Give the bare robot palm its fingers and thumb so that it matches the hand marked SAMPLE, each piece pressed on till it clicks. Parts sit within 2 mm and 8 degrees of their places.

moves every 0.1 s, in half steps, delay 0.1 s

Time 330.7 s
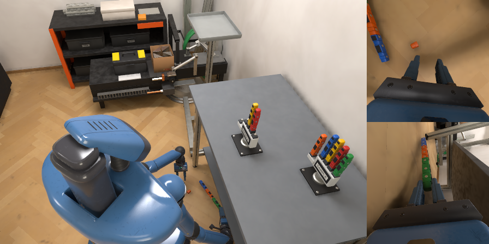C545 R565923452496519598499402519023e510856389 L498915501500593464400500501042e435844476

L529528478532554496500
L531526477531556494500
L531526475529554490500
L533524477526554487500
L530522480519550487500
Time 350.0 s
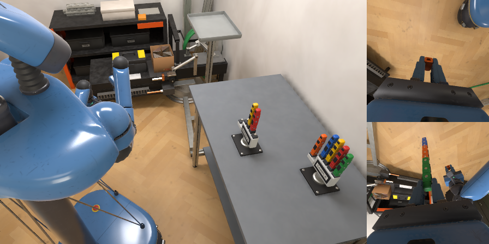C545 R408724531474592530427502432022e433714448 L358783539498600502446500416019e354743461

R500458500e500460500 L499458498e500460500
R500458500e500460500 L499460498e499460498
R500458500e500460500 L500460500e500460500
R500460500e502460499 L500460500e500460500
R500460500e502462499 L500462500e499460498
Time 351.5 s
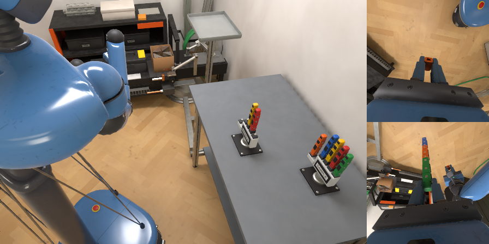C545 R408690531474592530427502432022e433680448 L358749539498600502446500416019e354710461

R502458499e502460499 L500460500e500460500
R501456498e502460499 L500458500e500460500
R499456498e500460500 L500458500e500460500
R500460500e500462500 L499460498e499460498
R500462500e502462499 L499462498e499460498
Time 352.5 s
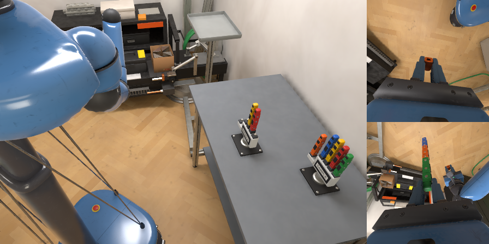C545 R408668531474592530427502432022e433658448 L358727539498600502446500416019e354687461

R500458500e502460499 L500460500e500460500
R500458500e500460500 L500460500e500460500
R500462500e501462498 L500464500e499460498
R499470498e501466496 L499470498e499460496
R499478498e501474496 L499476498e499470496
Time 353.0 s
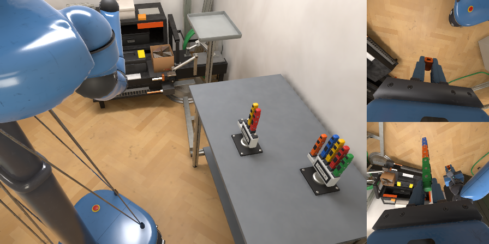C545 R408658531474592530427502432022e433647447 L358717539498600501446500416019e354676461

R499484498e502484499 L500484500e499484498
R499490498 L500492500
R500494500
hold
hold
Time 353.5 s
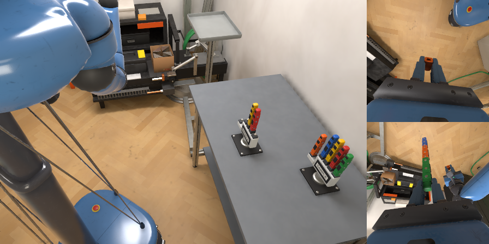C545 R408655531474592530427502432022e433645447 L358714539498600501446500416019e354674461

hold
hold
hold
B501500499
B502499497
B504499495
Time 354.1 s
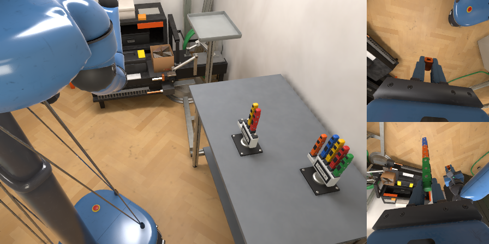C545 R409655531474592530427502432022e433645447 L359714540498600502445500416019e355674461

B505499494
B506499493
B507499491
B509499489
B509498489
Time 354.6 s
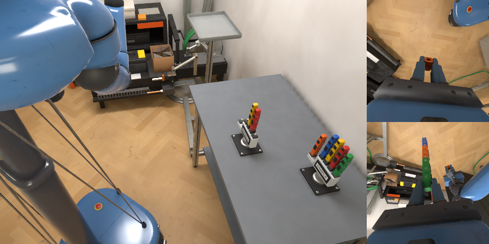C545 R416655533475592531424502434022e438645448 L366714543498600502443500418019e359674465

R502498499 B509498488
B510498488
B510498487
B510498488
B509498488
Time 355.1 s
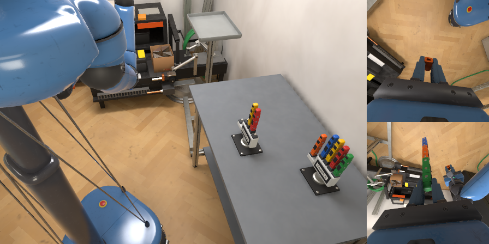C545 R427655535477592532421502438022e444645450 L378714548498600502439500421019e367674470

B509499489
B508499489
B508499490
B507498492
B505499494
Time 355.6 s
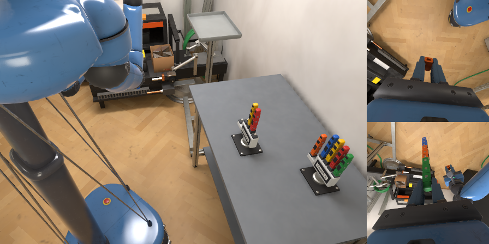C545 R436655537478592533419502441022e450645451 L387714551498600502436500423019e373674474

B503499495
B502500497
hold
hold
B501500499
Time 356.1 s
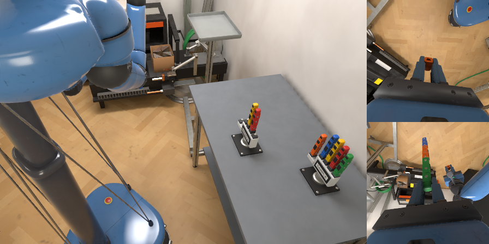C545 R438655537478592533419502442022e451645451 L389714552498600502435500424019e375674475

hold
B501499499
B501499498
B502500497
B503500497
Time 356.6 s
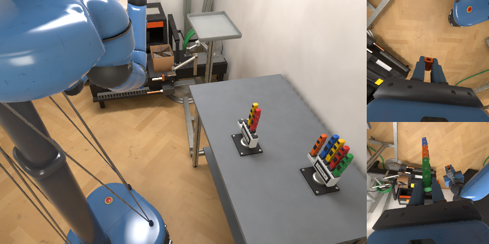C545 R439655537478592534418502443022e452645451 L391714553498600502434500424019e376674476

B503499497
B503499497
B503500496
B503500495
B503499495
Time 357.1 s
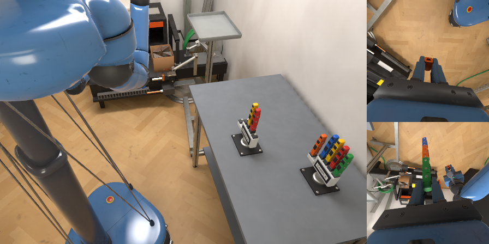C545 R443655538479592534417502444022e454645451 L394714554498600502433500425019e378674477

B504499496
B504499495
B505499494
B505499494
B505500494
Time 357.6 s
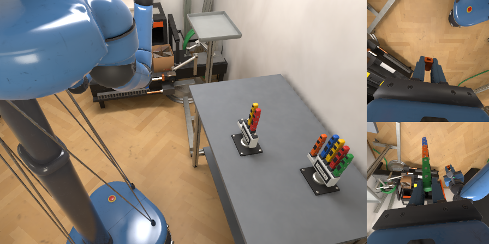C545 R447655539480592534416502445022e457645452 L399714555498600502432500427019e382674479

B504500494
B505499494
B505499494
B505499494
B505499493
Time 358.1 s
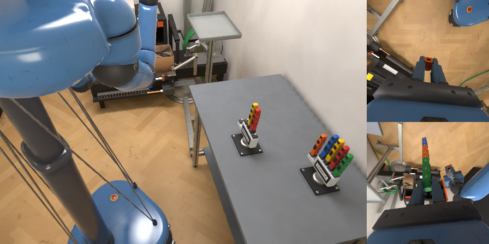C545 R452655539480592535415502447022e460645452 L405714557498600502430500428019e385674481

B506499493
B506499493
B505499494
B505499494
B505499493
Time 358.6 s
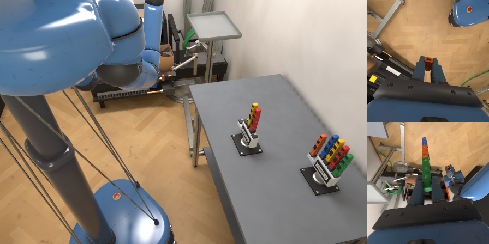C545 R459655540481592535414502450022e464645452 L411714559498600502428500430019e390674483

B505499493
B505499494
B505499494
B504499494
B504499495
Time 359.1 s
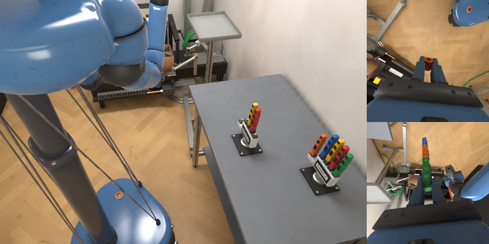C545 R464655540482592536412502452022e467645452 L418714560498600502427500432019e394674485

B504500495
B504500495
B504499495
B504499496
B503500496
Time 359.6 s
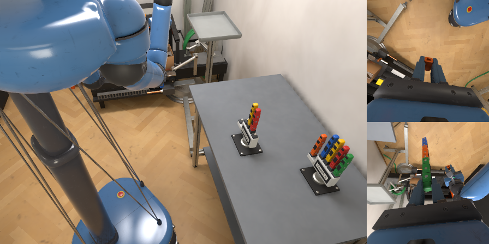C545 R468655540483592536412502453022e470645452 L422714561498600502425500433019e397674487

B503500496
B503499496
hold
B502500498
B502500498
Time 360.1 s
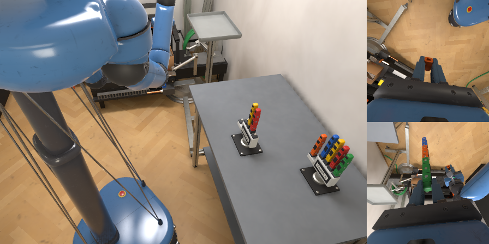C545 R471655540483592536411502455022e472645452 L425714562498600502425500434019e399674487

B501500498
B501500499
hold
hold
B500499499
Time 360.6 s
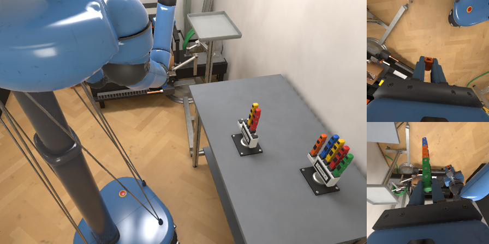C545 R472655540483592536411502455022e472645453 L426714562498600502424500435019e400674488

B502499497
B503499495
B505499494
B506499493
B507499492
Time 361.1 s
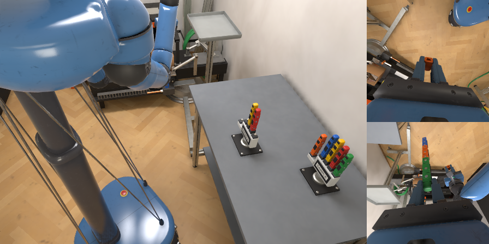C545 R476655540484592537410502457022e475645452 L431714562498600502423500436019e404674489

B508499490
B509499489
B509498488
B509498488
B510498488
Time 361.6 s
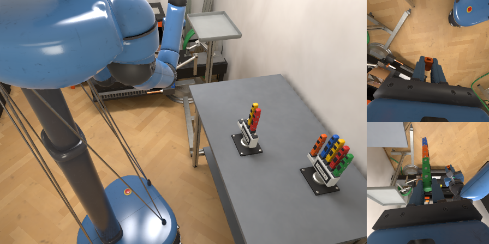C545 R486655539486592537408502460022e481645452 L441714564498600502420500439019e411674492

B510498487
B510498488
B509499488
B509499489
B508498490
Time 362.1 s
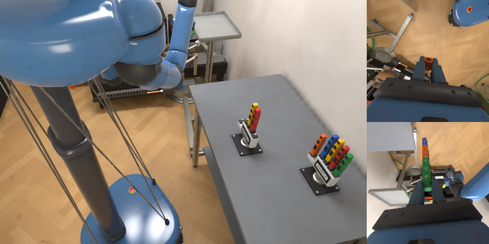C545 R497655539487592538406502465022e487645452 L453714565498600502418500443019e419674494

B507498491
B506499492
B505500494
B503500496
B501499498
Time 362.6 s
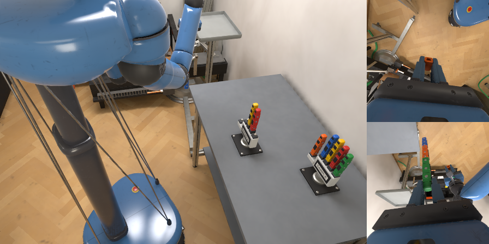C545 R503655538488592538406502467022e491645451 L460714566498600502416500445019e424674496

hold
hold
B501500499
hold
B502500498
